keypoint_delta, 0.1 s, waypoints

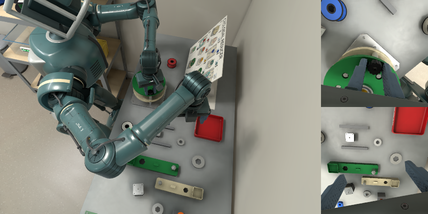R 108 620 310, -1 100 0, 100 1 6, 110. L -24 754 529, 1 100 0, -96 1 -28, 29. Base. Camera 883, 3 86 51, 100 -3 0

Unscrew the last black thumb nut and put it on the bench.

R500500500500500499500499502 L500500500509501503489501498 B500501500
